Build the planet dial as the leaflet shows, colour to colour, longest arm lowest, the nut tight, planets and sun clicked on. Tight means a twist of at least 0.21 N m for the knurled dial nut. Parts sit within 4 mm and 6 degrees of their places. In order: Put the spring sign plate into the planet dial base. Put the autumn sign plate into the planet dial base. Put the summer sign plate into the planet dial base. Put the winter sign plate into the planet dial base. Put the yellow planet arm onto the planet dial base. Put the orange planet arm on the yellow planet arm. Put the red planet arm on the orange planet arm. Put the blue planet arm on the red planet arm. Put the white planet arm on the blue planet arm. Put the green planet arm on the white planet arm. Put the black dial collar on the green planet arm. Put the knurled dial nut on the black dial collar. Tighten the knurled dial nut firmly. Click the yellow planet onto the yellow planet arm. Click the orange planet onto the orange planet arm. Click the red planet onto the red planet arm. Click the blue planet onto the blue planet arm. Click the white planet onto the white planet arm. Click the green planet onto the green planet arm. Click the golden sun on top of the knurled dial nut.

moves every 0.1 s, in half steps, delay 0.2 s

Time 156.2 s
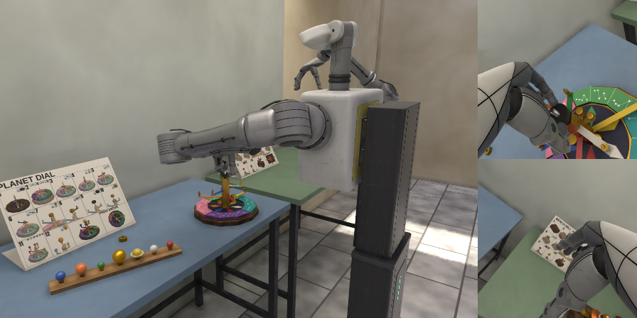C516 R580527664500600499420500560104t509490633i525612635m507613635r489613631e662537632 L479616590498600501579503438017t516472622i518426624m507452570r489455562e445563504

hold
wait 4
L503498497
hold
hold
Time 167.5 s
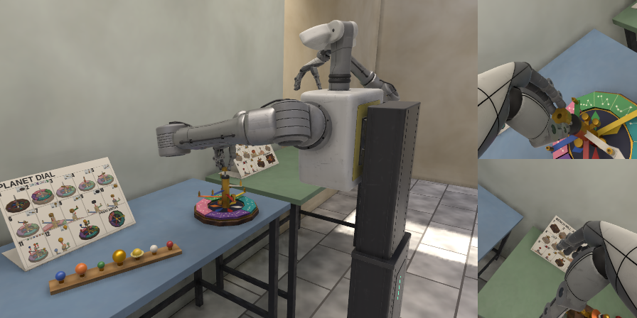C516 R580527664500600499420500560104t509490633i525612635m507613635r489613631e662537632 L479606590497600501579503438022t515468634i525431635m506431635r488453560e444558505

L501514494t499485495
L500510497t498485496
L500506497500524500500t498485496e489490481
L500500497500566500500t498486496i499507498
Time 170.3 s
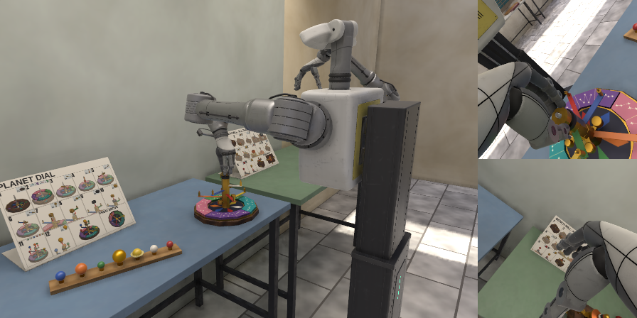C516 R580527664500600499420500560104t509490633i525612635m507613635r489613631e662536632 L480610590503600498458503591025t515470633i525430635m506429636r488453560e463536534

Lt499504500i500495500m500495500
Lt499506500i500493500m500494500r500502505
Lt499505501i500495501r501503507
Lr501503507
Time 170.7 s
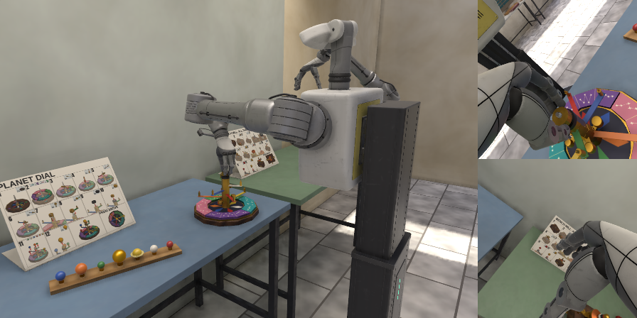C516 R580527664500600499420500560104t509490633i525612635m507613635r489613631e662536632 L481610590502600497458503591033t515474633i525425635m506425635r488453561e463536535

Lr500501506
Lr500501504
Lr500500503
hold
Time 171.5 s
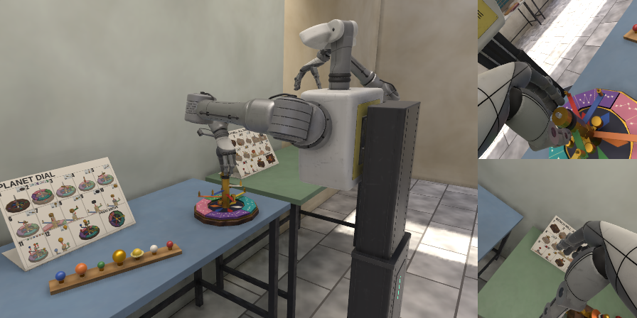C516 R580527664500600499420500560104t509490633i525612635m507613635r489613631e662536632 L480610590502600497458503591038t514477634i525423636m506422635r489457571e463537534

Le500554497
L500498497501480502500e495544491
L503500495501438502500
L501496494501406502500
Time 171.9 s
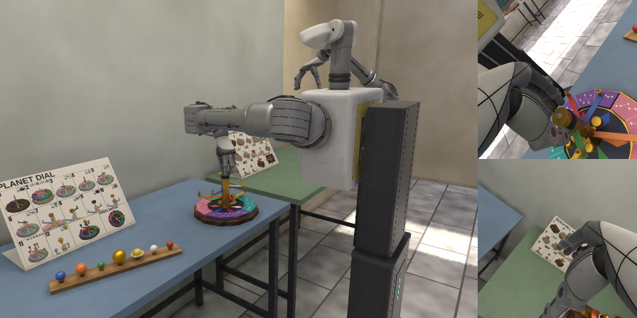C516 R580527664500600499420500560104t509490633i525612635m507613635r489613631e662537632 L480610590502600498453503588038t514477634i525423636m506422635r489457571e461547532

L498498494502394499500
L498498494502392499500e441508416
L501496494502390499500
L502496496502390499500e445500403
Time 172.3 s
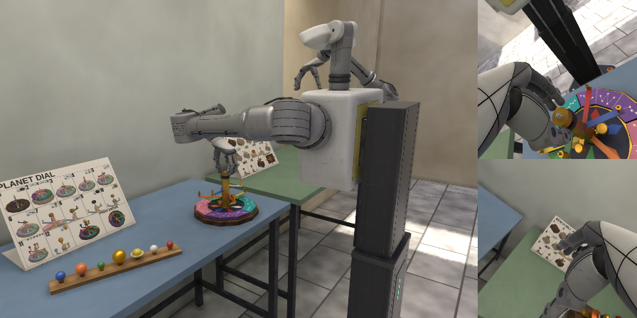C516 R579527664500600499420500560104t509490633i525612635m507613635r489613631e662537632 L481610590501600499406501534038t514477634i525423636m506422635r489457571e449550517

L500498497503392497500
L500498497503394497500e459480407
L502498496504400499500
L502498496504404499500
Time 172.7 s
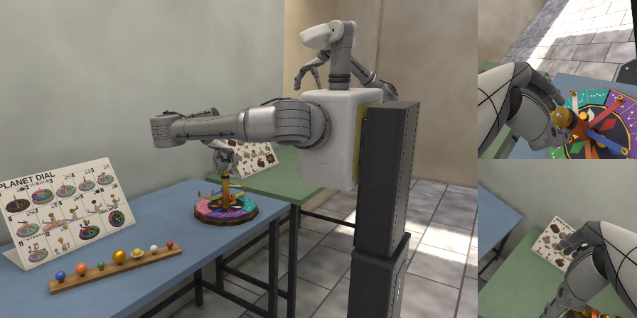C516 R580527664500600499420500560104t509490633i525612635m507613635r489613631e662537632 L480610591501600500415500448038t514477634i525423636m506422635r489457571e439547497

L503498495504410499500e486520446
L506498495504414499500e498590454
L505500496504408499500e510612471
L502500496503398500500
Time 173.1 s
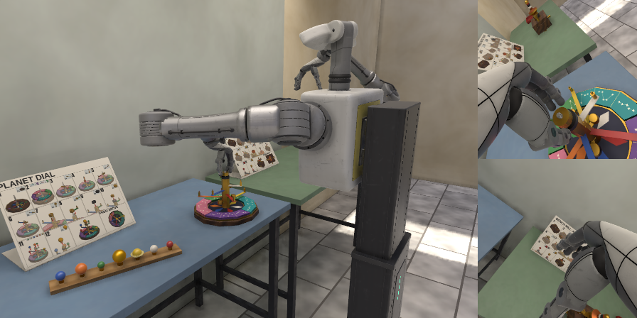C516 R580527664500600499420500560104t509490633i525612635m507613635r489613631e662537632 L480610591500600501466501406038t514477634i525423636m506422635r489457571e436551486

L503498497504394502500
L503498500503392503500t500499500i500502500
L503498500500390503500t501496500i500505500m500504500
L504500499500392503500t501492500i500506500m500507500
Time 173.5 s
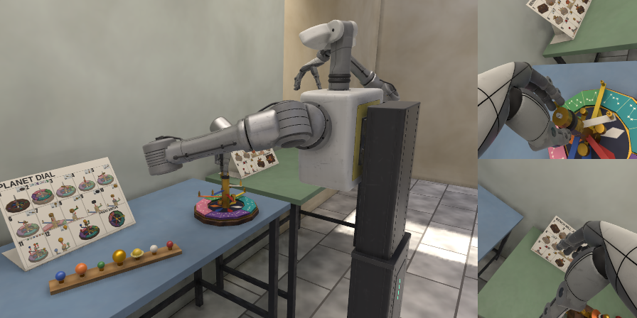C516 R580527664500600499420500560104t509490633i525612635m507613635r489613631e662537632 L479610591500600502542502409037t514476634i525424636m506422635r489457571e441569489

L503498497501420504500t502490500i500507500m500510500
L503500497498462504500t501496500i500506500m500505500
L501500494498518504500t500501500i500502500e489484493
L501500494500572503500t500493498i500503499m500502499r500500499
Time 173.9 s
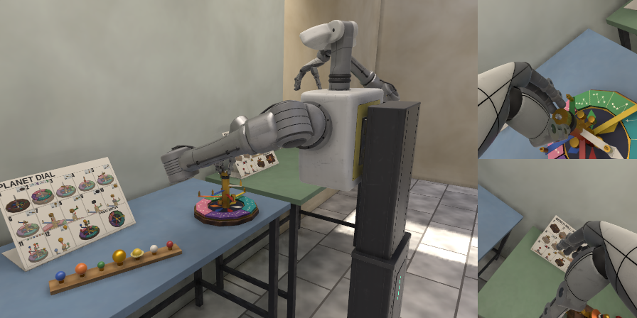C516 R580527664500600499420500560104t509490633i525612635m507613635r489613631e662536632 L479610591498600501578502437024t515470635i526431636m506430636r489457571e449577502

L501500494500600500500t501486496i499506497m500505497r500500497
L502500496500610500500t501483495i499509497m500507497
L500498497500610500500t501485496r500500497e463434440
L500498497500610497500t501485496i498509498m500508498r500500497
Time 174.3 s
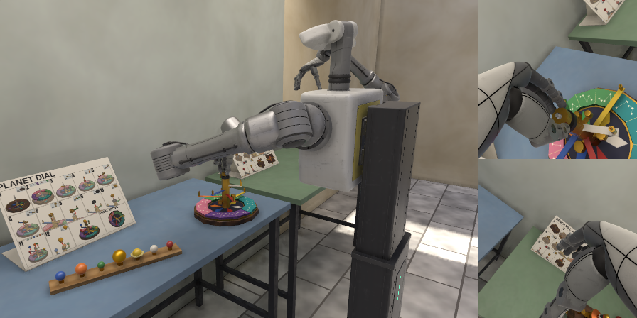C516 R579527663500600500420500560104t509490633i525612635m507613635r489613631e662537632 L480610591498600501517502401021t516468634i526431635m506430635r489457569e441569489

L500498497500606497500t501485496r500500497
L500496497502598496500t501485496r500500497e488408517
L499498498500592497500t501484495m500507497r500499497
L497498497502590499500t501484495r500499497
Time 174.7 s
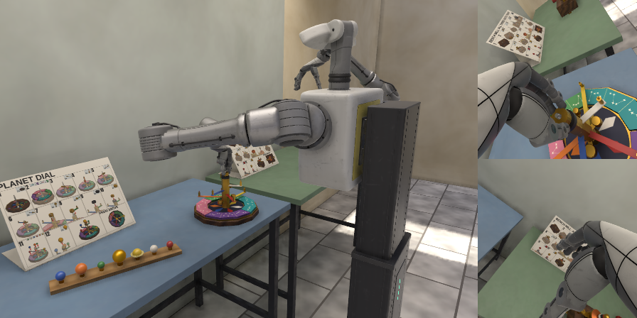C516 R580527664500600499420500560104t509490633i525612635m507613635r489613631e662537632 L480610591500600501451501413021t515469634i525432635m506431635r489457565e436550486

L499496498502594499500t501484495r500499497
L499496498499600498500t501485495
L502498499499606498500t500485496i499509497r500499498
L502498499499610498500t500485496
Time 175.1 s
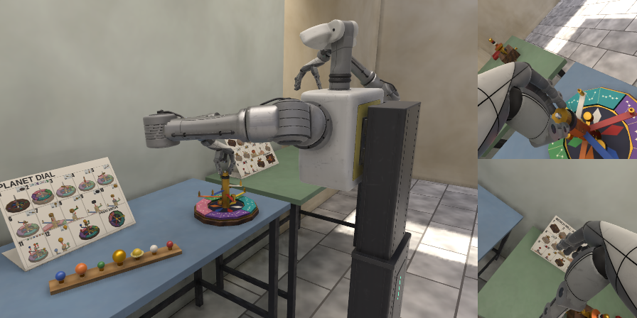C516 R580527664500600500420500560104t509490633i525612635m507613635r489613631e662537632 L480610590501600502407502464021t516468634i525431636m506430635r489455562e439549498

L502498499497610500500t500485496r500498499e561490613
L503498497498610501500t500485495e564474608
L503498497498610501500t500485496
L503498497498610501500t500485496e571460595
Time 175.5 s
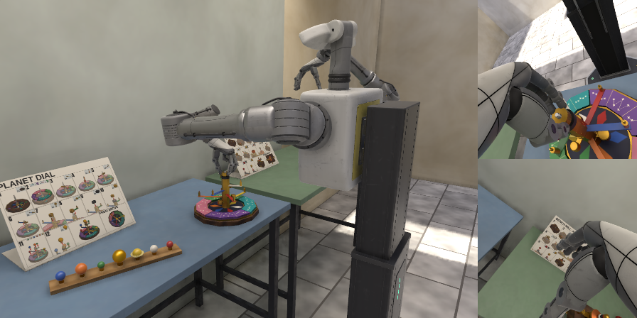C516 R580527664500600499420500560104t509490633i525612635m507613635r489613631e662537632 L481610590503600500409502542021t516468634i526432635m506431635r489453560e450548519

L504498499498606501500t500488497i499506498m500506498e569426583
L503496497500570503500t500495499i499502500m500502500e549434556
L503496497500528503500t500501500i500499500m500499500
L502498496498506501500e516488516
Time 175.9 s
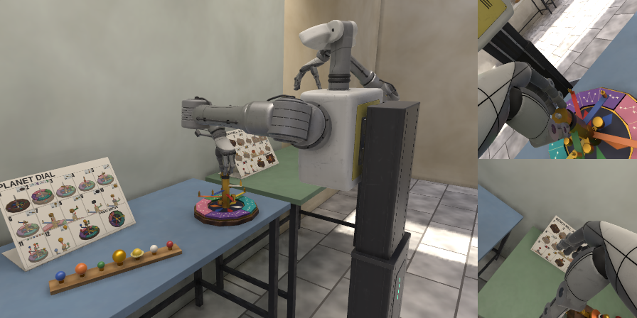C516 R580527664500600499420500560104t509490633i525612635m507613635r489613631e662536632 L480610590502600499456502590021t515469634i526432635m506431635r489453560e461537533

Lt500501500m500499500
Li500499500m500499500
Lt500502500i500497500m500497500
Lt499506500i500491500m500493500r500501503
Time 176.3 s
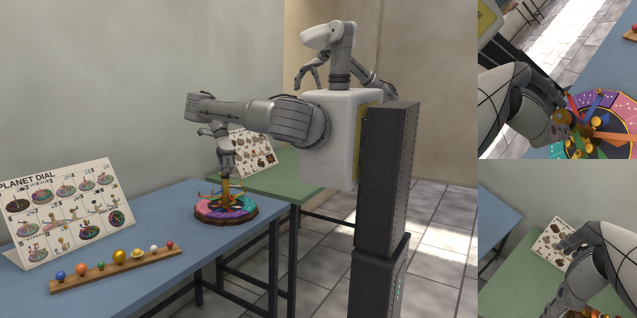C516 R580527664500600499420500560104t509490633i525612635m507613635r489613631e662536632 L480610590502600498459503591025t515471634i526430635m506429635r489453560e463535534

Lt499507500i499492500r500501505
Lt499504500i499495500m501496500r500501506
Lt500501500r500501506
Lr500501505
